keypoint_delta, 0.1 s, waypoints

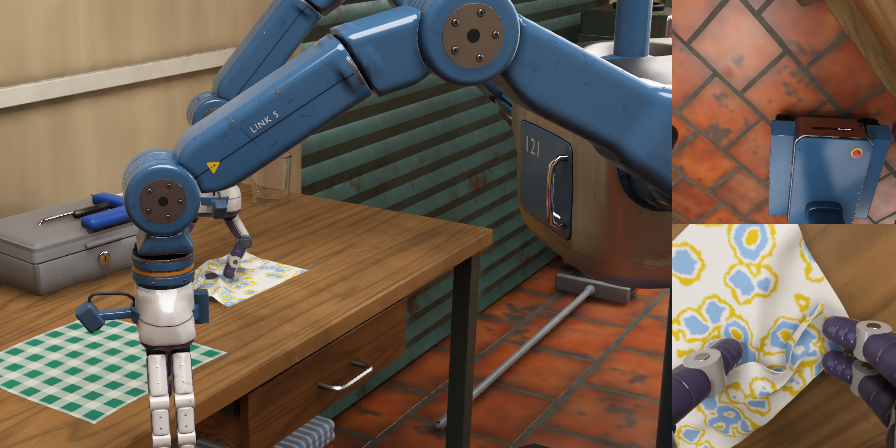R -188 542 1533, -5 100 -2, -94 -5 -35, 47, tips 0 -34 145, 12 31 147, -12 31 147. L -160 497 964, 0 100 0, -22 0 98, 126, tips 0 75 145, 12 -74 147, -12 -74 147. Camera 567, 0 29 96, 100 -1 0

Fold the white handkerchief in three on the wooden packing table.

R505468501500501516505501484t500500500i500502500m500502500 L501499500499501500499501500
